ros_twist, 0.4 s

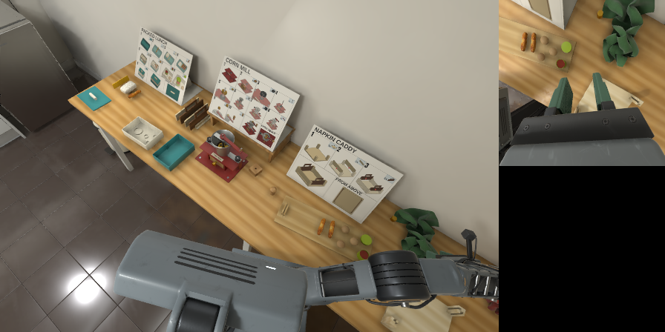R 271 -472 294, 49 12 -86, 23 -97 0, 36. Base. Camera -52 133 1121, 52 7 -85, 22 -97 5

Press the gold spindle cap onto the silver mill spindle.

twist: {linear: {x: 0.139, y: 0.078, z: -0.081}, angular: {x: 0.26, y: -0.01, z: -0.34}}
gripper: {position: 0.046}
cmd_vel: {linear: {x: 0.000, y: 0.000}, angular: {z: 0.000}}
